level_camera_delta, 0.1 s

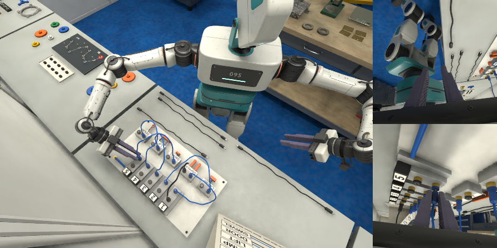R -231 841 302, 69 68 -25, 34 0 94, 14. L 433 736 339, -53 71 47, -67 0 -74, 27. Base. Camera 1767, 0 87 49, 100 0 0

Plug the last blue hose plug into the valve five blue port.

R498506499500501501486 L500500500 B500500500
